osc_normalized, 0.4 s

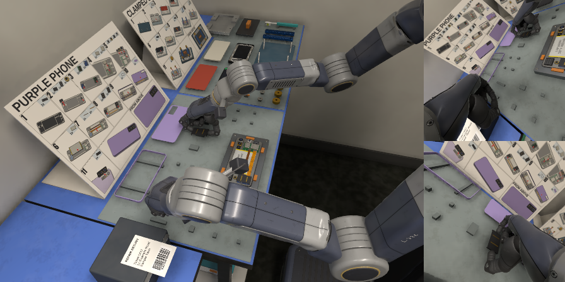R 595 -82 4, 1 -1 -100, 100 1 1, 29, tips 16 17 107, 16 78 108, 6 44 70, -10 40 61, -21 39 56. L 531 231 71, 0 0 -100, -84 54 0, 0, tips 18 -40 106, 19 -51 107, 7 -44 64, -10 -43 57, -22 -41 52. Base. Camera 346 537 636, 23 -67 -71, -95 -30 -3

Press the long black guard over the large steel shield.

[0.000, 0.000, 0.000, 0.000, 0.000, 0.000, 0.31, -0.002, -0.010, 0.008, 0.000, 0.008, 0.012, 0.000, 0.000, 0.020, 0.000, 0.006, 0.018, -0.002, 0.000, 0.012, 0.000, 0.000, 0.000, 0.000, 0.000, 0.000, 1.00, 0.000, 0.000, 0.000, 0.000, 0.000, 0.000, 0.000, 0.000, 0.000, 0.000, 0.000, 0.000, 0.000, 0.000, 0.000, 0.000, 0.000, 0.000]
